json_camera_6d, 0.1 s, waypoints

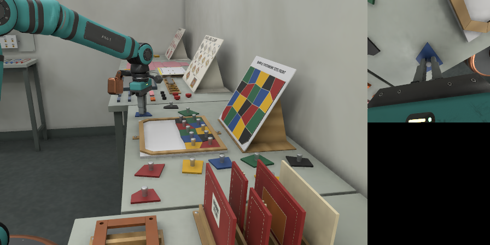R -166 -50 1314, 2 95 31, -29 31 -91, 14. Camera 383, -1 -95 -31
{"arm": {"position": [-0.166, -0.050, 1.314], "rotation": [0.957, 0.077, -0.280, -0.290, 0.306, -0.907], "gripper": 0.014}}

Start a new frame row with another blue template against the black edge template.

{"arm": {"position": [-0.164, -0.066, 1.306], "rotation": [0.957, 0.076, -0.280, -0.290, 0.308, -0.906], "gripper": 0.000}}
